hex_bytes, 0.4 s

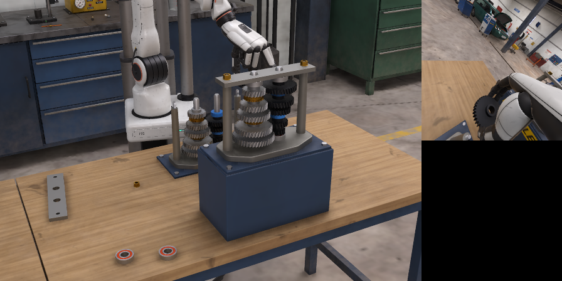R 121 589 1727, 1 100 -1, 85 -2 -53, 82, tips 21 14 177, 34 118 178, 8 118 178, -14 62 79, -31 59 72. Base. Camera 1676, -1 43 91, 100 2 0

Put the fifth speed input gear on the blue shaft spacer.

64F47C8347F97FB6B981A800800800800800800800800800800800800800800800800800800
